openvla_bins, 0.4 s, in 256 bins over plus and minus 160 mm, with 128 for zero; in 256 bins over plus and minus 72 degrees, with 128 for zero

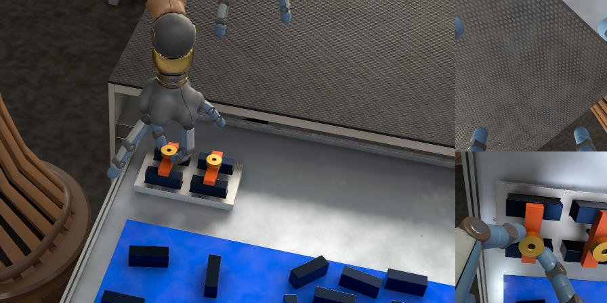R -122 -4 1570, -8 73 67, 64 56 -53, 27, tips 0 -23 178, 135 0 166, 0 24 179, -136 0 165. L 20 -321 1640, -9 73 68, -33 62 -71, 195, tips 0 110 179, 110 0 179, 0 -110 179, -110 0 179. Camera 1147, 8 -73 -68

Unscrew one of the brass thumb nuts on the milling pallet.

128 128 128 132 88 92 16 128 128 128 121 128 132 128 128 128 136 128 132 128 128 128 128 128 128 255 128 128 128 128 128 128 128 128 128 128 128 128
